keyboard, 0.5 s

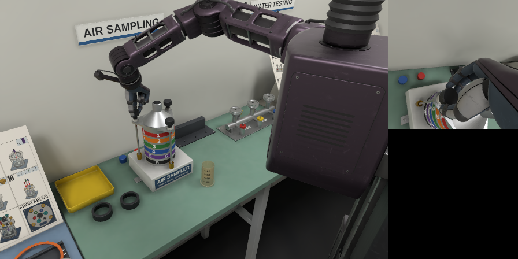R -184 460 816, -3 99 -17, 19 17 97, 24, tips 12 19 105, 20 56 105, 5 56 105, -8 36 47, -18 35 43. Base. Camera 1487, 1 54 84, 100 -1 0

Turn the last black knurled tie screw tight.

> q41 z6 thumb 0 -3 0 index 0 3 0 middle 0 3 0
